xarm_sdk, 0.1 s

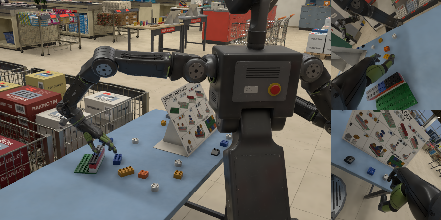R 310 -117 99, 0 0 -100, 71 71 0, 26, tips 16 18 106, 16 76 108, 6 43 74, -10 40 67, -21 39 60. L 137 605 84, 0 0 -100, 18 98 0, 40, tips 72 -81 87, 23 -138 102, 4 -134 118, -18 -108 120, -36 -78 105. Base. Camera -1139 473 748, 93 -12 -35, -12 -99 2
right.set_servo_cartesian([309.9, -117.5, 99.2, -179.9, -0.1, 134.9])
right.set_gripper_position(232)
right.move_thumb(16.0, 18.4, 106.3)
right.move_index(16.4, 75.8, 107.6)
right.move_middle(6.4, 43.3, 74.1)
right.move_ring(-10.2, 40.4, 66.5)
right.move_little(-21.2, 38.7, 59.7)
left.set_servo_cartesian([137.3, 605.5, 84.4, -179.9, -0.3, 169.8])
left.set_gripper_position(352)
left.move_thumb(72.5, -81.4, 86.7)
left.move_index(23.4, -137.9, 101.8)
left.move_middle(3.7, -134.5, 118.1)
left.move_ring(-17.8, -108.0, 119.8)
left.move_little(-36.2, -78.0, 105.4)
base.move(0.0, 0.0, 0.0)

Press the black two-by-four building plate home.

right.set_servo_cartesian([309.9, -117.3, 99.2, -179.9, -0.1, 134.9])
right.set_gripper_position(236)
right.move_thumb(16.9, 17.7, 106.0)
right.move_index(16.4, 75.9, 107.6)
right.move_middle(6.4, 43.3, 74.2)
right.move_ring(-10.3, 40.4, 66.5)
right.move_little(-21.8, 39.4, 59.0)
left.set_servo_cartesian([137.4, 605.6, 84.3, -179.9, -0.3, 169.8])
left.set_gripper_position(247)
left.move_thumb(63.5, -101.4, 71.7)
left.move_index(26.4, -140.9, 99.8)
left.move_middle(4.7, -145.4, 110.1)
left.move_ring(-16.8, -135.0, 106.8)
left.move_little(-42.2, -112.0, 94.4)
base.move(0.2, -0.1, 0.0)
